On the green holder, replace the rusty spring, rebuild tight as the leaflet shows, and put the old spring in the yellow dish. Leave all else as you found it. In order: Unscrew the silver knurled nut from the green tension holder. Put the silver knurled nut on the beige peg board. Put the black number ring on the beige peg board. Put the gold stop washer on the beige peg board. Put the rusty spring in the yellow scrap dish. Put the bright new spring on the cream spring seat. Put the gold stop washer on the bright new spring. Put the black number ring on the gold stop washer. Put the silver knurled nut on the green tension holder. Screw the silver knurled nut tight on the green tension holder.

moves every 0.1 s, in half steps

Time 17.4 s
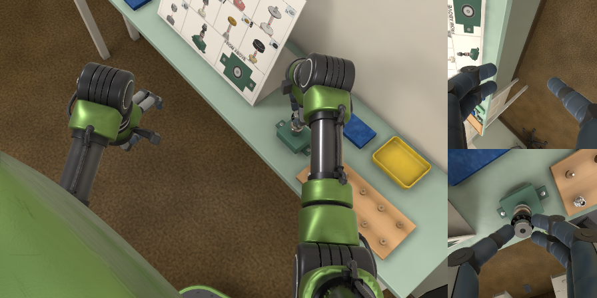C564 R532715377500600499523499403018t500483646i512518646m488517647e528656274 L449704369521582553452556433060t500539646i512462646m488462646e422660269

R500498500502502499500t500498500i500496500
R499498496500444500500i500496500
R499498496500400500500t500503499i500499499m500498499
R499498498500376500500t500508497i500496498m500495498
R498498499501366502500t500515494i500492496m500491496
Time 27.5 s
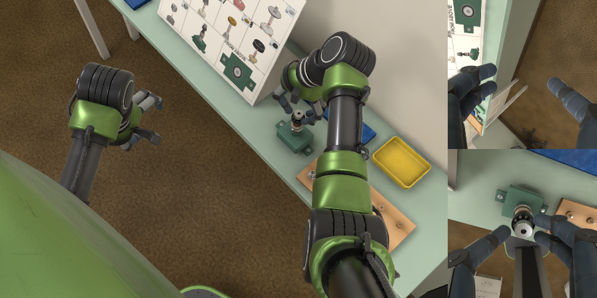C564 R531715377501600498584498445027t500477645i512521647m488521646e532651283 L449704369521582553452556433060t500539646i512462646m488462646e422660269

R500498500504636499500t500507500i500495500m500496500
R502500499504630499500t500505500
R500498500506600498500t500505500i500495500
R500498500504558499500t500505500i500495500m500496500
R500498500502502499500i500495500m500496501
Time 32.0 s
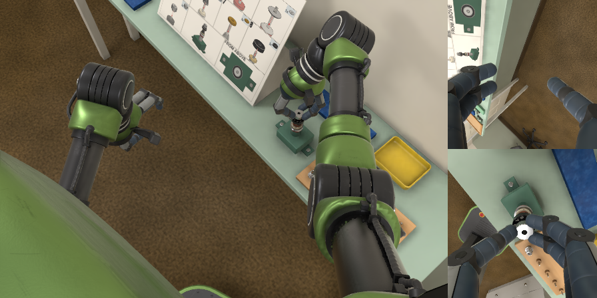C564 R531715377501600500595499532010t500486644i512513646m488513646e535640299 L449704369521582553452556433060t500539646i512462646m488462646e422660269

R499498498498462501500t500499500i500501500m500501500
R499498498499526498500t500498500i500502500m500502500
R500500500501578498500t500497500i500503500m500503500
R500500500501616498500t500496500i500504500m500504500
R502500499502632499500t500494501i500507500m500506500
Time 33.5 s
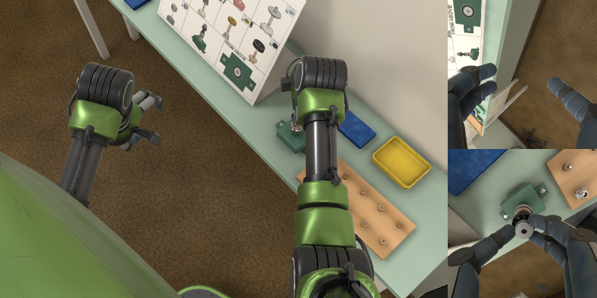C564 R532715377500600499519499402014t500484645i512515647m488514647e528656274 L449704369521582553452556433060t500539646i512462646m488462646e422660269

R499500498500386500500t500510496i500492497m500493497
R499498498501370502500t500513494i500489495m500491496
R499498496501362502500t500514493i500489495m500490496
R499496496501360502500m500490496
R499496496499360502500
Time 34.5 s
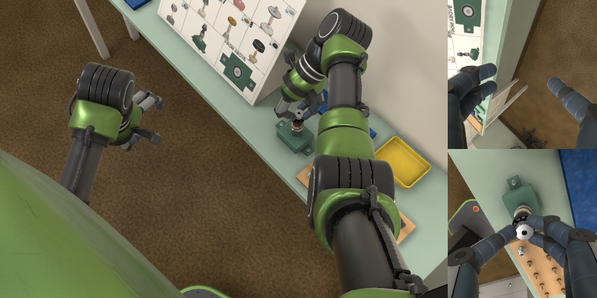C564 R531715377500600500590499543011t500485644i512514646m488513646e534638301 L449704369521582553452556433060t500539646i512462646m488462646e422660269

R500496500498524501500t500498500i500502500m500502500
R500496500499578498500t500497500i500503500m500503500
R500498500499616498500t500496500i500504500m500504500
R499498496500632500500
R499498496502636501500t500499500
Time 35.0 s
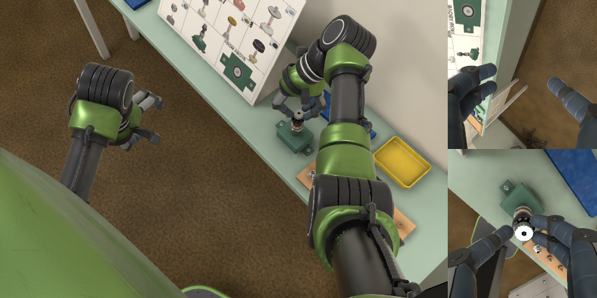C564 R531715378501600499600499494020t500480644i512518646m488518646e534645292 L449704369521582553452556433060t500539646i512462646m488462646e422660269

R501498498502638501500i500502500m500502500
R501500498502640499500t500499500i500503500m500503500
R501500498502640499500t500501501i500497500m500497500
R499500498504634499500t500502501
R500498500504620499500
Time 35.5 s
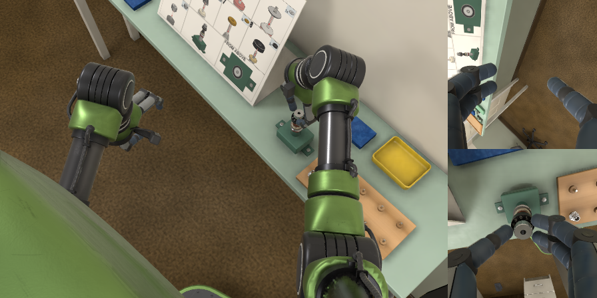C564 R532715377500600498546498411020t500481645i512518646m488518646e530654277 L449704369521582553452556433060t500539646i512462646m488462646e422660269

R501498502504582499500t500504501i500496501m500496501
Rt500504500i500496500
R500498500t500501500i500499500m500500499
Rt500505497i500496498m500497498
Rt500509496i500493497m500493497
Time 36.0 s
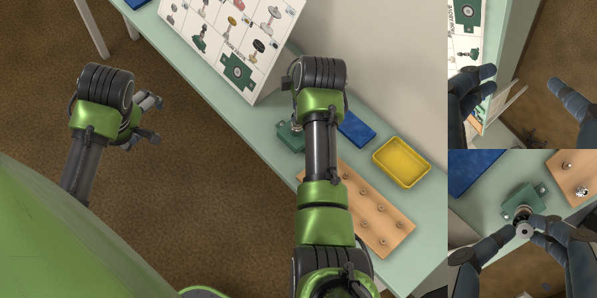C564 R532715377500600500512500401014t500484645i512516647m488515646e528656274 L449704369521582553452556433060t500539646i512462646m488462646e422660269

Rt500510495i500492496m500492497
R499498496500478500500t500510496i500490497m500491497
R499498496500438500500m500491497
R498498494500400500500t500510496i500490497
R498498494500376500500
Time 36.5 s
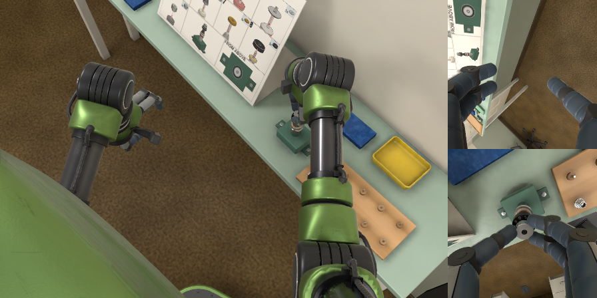C564 R532715377501600499540499408011t500486644i512514646m488513646e529655276 L449704369521582553452556433060t500539646i512462646m488462646e422660269

R499498496501366502500t500512495m500491497
R499498496501362502500t500514494i500489495m500490496
R498496494501360502500
R498496494499360502500
R501496496499364502500
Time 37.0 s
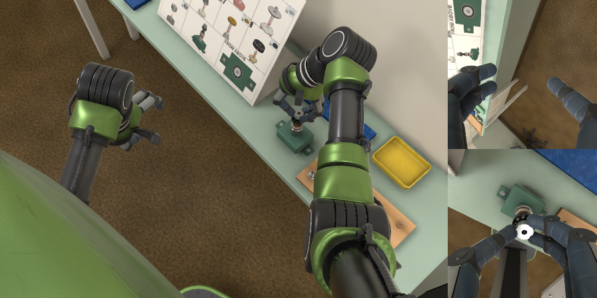C564 R531715377502600500599498485010t500486644i512513646m488513645e534647289 L449704369521582553452556433060t500539646i512462646m488462646e422660269

R501496496497370503500
R501496496498396501500t500507497i500495498m500495498
R501496496498436501500t500501500i500500501m500500501
R501498498500494500500t500498500i500502500m500501500
R501498498500554500500t500497500i500502500m500502500
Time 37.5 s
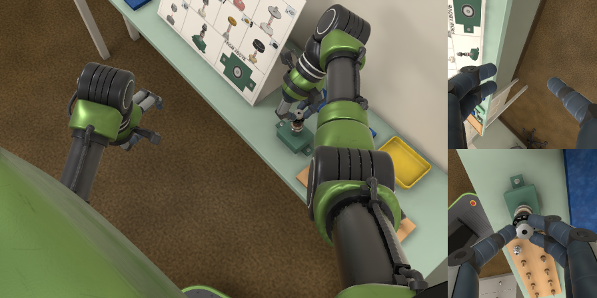C564 R531715377500600500588500547013t500484644i512515646m488514646e534638302 L449704369521582553452556433060t500539646i512462646m488462646e422660269

R502500499500600500500t500497499i500503499m500504499
R501500498500626500500t500495500i500505500m500506500
R499500498502636499500t500495501i500505501
R498498499502638499500m500504501
R498498499502640499500
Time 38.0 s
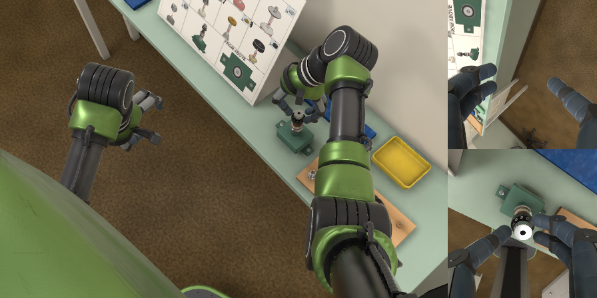C564 R531715377501600499593498464025t500478645i512520647m488520646e533649286 L449704369521582553452556433060t500539646i512462646m488462646e422660269

R500498500502640501500i500501500
R500498500504636499500t500504500i500495500m500496500
R500498500504630499500m500495500
R500498500506602498500t500504500i500495500m500495500
R500498500504560499500t500504500i500495500m500495500
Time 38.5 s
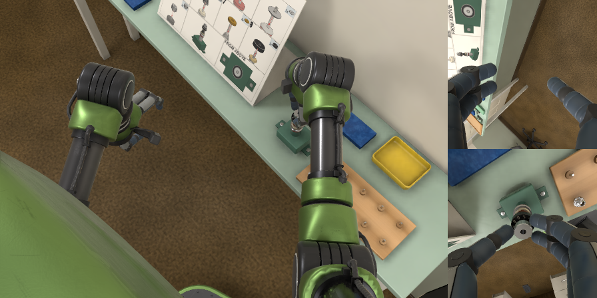C564 R532715377500600499523499403018t500481645i512516647m488517647e528655274 L449704369521582553452556433060t500539646i512462646m488462646e422660269

R499498498504502499500t500504500m500495500
R499500496499444498500t500504500i500499500
R499500496499400498500t500503499i500496498m500498499
R499500498500376500500t500508497i500492497m500496498
R499498498501366502500t500512495i500490496m500493497
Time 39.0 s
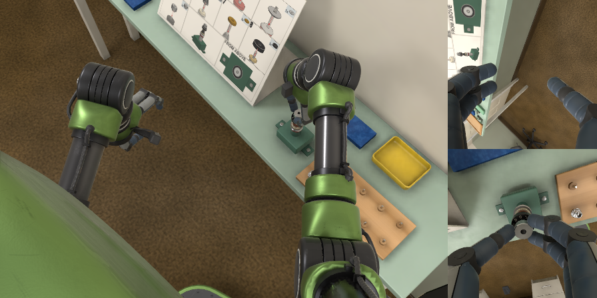C564 R531715377502600499557498418012t500484645i512514647m488513646e530654277 L449704369521582553452556433060t500539646i512462646m488462646e422660269

R499498496501362502500t500513494i500489496m500492497
R499498496499360502500t500514493i500488495m500490496
R499498496499360502500
R499496496499364502500t500514494i500487495m500489496
R501496496499370502500
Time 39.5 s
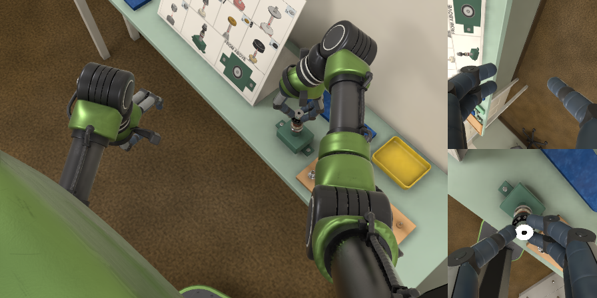C564 R531715377501600501600499505010t500486644i512513646m488512646e534645293 L449704369521582553452556433060t500539646i512462646m488462646e422660269

R499496496496396501500t500507498i500493498m500494498
R499496496496436501500t500500499i500501500m500500501
R499496498498494501500t500499500i500502500m500502500
R499498498500554500500t500498500i500503500m500503500
R499498498499600498500t500497500i500503500m500504500
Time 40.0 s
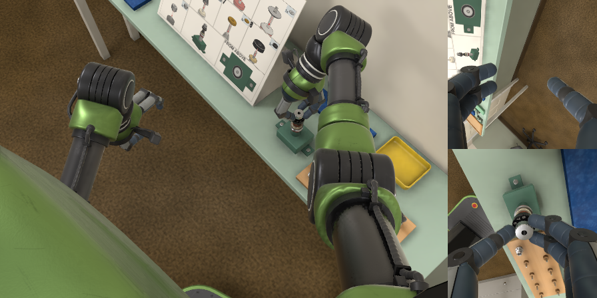C564 R531715377500600500592500539015t500483644i512516646m488515646e535639300 L449704369521582553452556433060t500539646i512462646m488462646e422660269

R499498498500626500500t500494500i500506500m500506500
R499498498500634500500t500494501m500506500
R499498498502638501500t500497501m500504500
R499498498502640501500t500499501i500502500
R499498498504640499500
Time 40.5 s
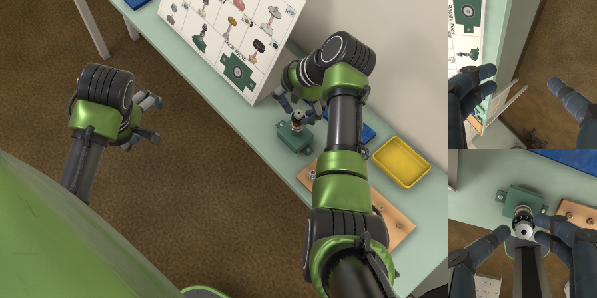C564 R531715377501600499584499446027t500477645i512521646m488521646e532651283 L449704369521582553452556433060t500539646i512462646m488462646e422660269

R499498498504636499500t500504500i500495500m500495500
R502498499504630499500i500495500
R500498500504602499500t500505500i500495500m500495500
R501498502504562499500t500504500i500495500m500495500
Rt500504500i500495500m500495500
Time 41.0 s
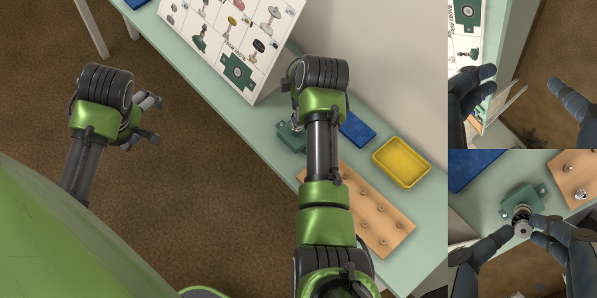C564 R531715377500600500515500401016t500483645i512516647m488516647e528656274 L449704369521582553452556433060t500539646i512462646m488462646e422660269

Rt500502499i500498499m500498499
Rt500506498i500494498m500495498
Rt500510495i500491496m500492496
R499500498500492500500t500510496
R499500496500458500500t500511496i500490496m500491497
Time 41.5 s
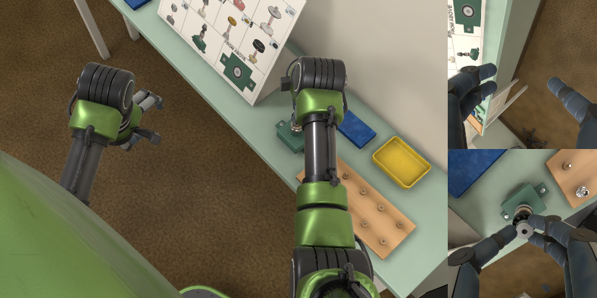C564 R532715377500600500514500401011t500486644i512515646m488513645e528656273 L449704369521582553452556433060t500539646i512462646m488462646e422660269

R498498494500418500500
R498498494500386500500t500511496
R498498494500370500500t500513495i500490497
R498498494500362500500t500514494i500489496m500491497
R498498494499360502500t500515493m500490496
